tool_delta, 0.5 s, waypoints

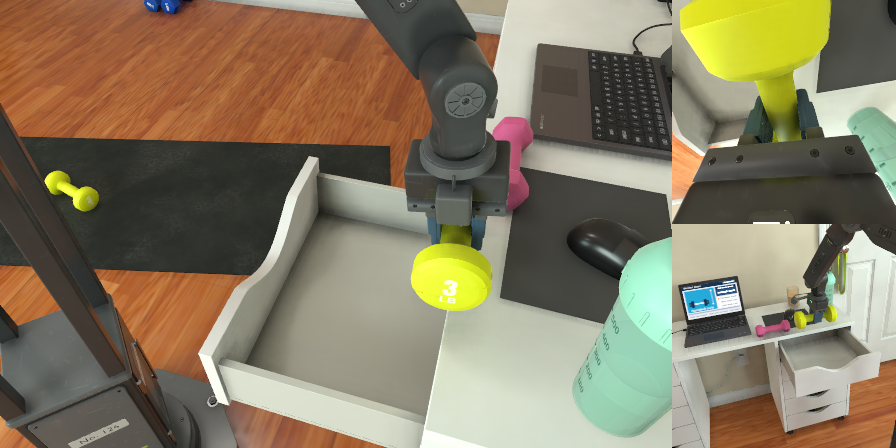R 126 408 388, 15 99 1, 96 -15 -25, 31. Camera 596, -1 72 70, 100 2 0

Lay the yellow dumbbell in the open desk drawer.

R504406522507499506469
